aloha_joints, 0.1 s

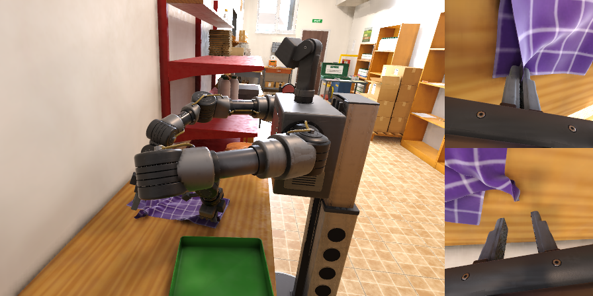R joints 95 -19 -112 56 -61 -1 151, 616 136 862, 35 14 -93, -31 95 3, 34. L joints 92 34 -116 138 -46 -16 -10, 324 120 825, -7 -41 -91, -21 -89 41, 2. Torso joints 677. Base. Camera 224 930 1414, 10 -93 -36, -99 -12 4
[1.612, 0.601, -2.032, 2.417, -0.799, -0.280, -0.168, 0.02, 1.663, -0.334, -1.948, 0.969, -1.060, -0.016, 2.629, 0.31, 0.677, 0.000, 0.000, 0.000]

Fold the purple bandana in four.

[1.612, 0.602, -2.032, 2.418, -0.799, -0.281, -0.168, 0.03, 1.646, -0.336, -1.926, 0.953, -1.077, -0.031, 2.607, 0.31, 0.677, 0.000, 0.000, 0.000]
